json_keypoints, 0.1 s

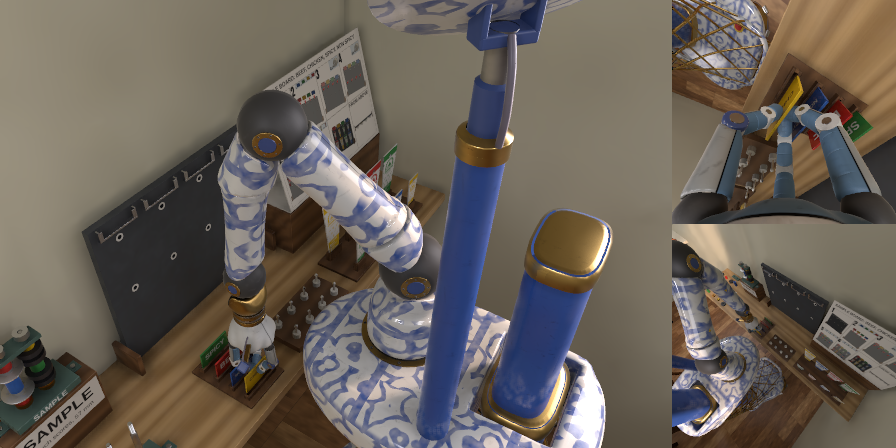R 319 123 66, 1 0 -100, 100 -4 1, 0, tips 0 -10 146, 5 5 146, -6 5 144. Base. Camera -204 691 1088, 39 -65 -65, -86 -51 0
{"arm": {"points": [318.1, 122.9, 185.7, 308.5, 123.4, 65.7, 328.9, 122.6, 65.8], "thumb": [0.0, -9.8, 146.2], "index": [5.3, 4.7, 145.5], "middle": [-6.1, 4.8, 144.4]}, "base": [0.0, 0.0, 0.000]}

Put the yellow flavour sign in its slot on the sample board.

{"arm": {"points": [318.3, 122.7, 197.6, 307.3, 123.2, 77.5, 330.4, 122.3, 77.6], "thumb": [0.0, 6.4, 137.0], "index": [-9.7, -8.2, 133.5], "middle": [7.7, -6.0, 134.5]}}
